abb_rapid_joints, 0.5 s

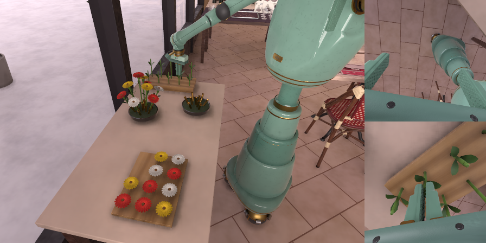R joints 43 44 -58 52 88 -78 -12, 458 -451 920, 0 0 -100, 61 -79 0, 5. L joints 6 136 0 117 161 -90 46, 313 386 1394, 0 0 -100, 0 -100 0, 110. Torso joints 547. Base. Camera 835 741 1551, -25 -73 -63, -95 32 0
T_ROB_R: MoveAbsJ [42.6,43.7,-58.5,51.6,88.2,-78.0,-12.1], vmax, fine, tool0;
T_ROB_R: g_MoveTo 4.7;
T_ROB_L: MoveAbsJ [5.6,135.9,0.2,116.8,161.0,-90.3,45.7], vmax, fine, tool0;
T_ROB_L: g_MoveTo 110.0;
Set_torso [546.7];
Set_base [0.0,0.0,0.0];

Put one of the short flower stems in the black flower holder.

T_ROB_R: MoveAbsJ [41.9,53.4,-58.4,73.7,88.8,-84.2,3.2], vmax, fine, tool0;
T_ROB_R: g_MoveTo 0.1;
T_ROB_L: MoveAbsJ [5.6,135.9,0.1,116.8,161.0,-90.3,45.7], vmax, fine, tool0;
Set_base [0.0,-0.1,0.0];
